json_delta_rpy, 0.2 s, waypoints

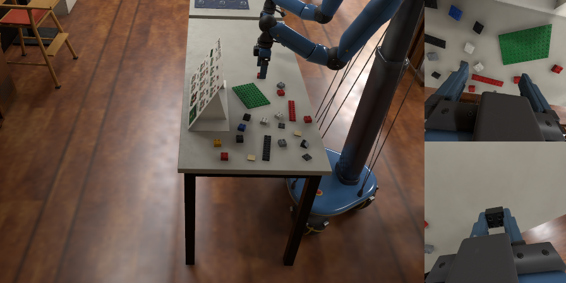R 393 -496 131, 0 0 -100, -36 -93 0, 30. L 494 67 229, 0 0 -100, 0 -100 0, 94. Base. Camera 777 1619 1203, -4 -74 -67, -100 2 4

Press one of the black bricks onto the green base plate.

{"right": {"position": {"x": 0.4, "y": 0.1, "z": -0.1}, "rotation": {"roll": 0.0, "pitch": 0.1, "yaw": 0.0}, "grip": 0.00}, "left": {"position": {"x": 0.5, "y": 0.0, "z": -1.4}}, "base": {"forward": 0.1, "left": 0.0, "turn_left": 0.0}}
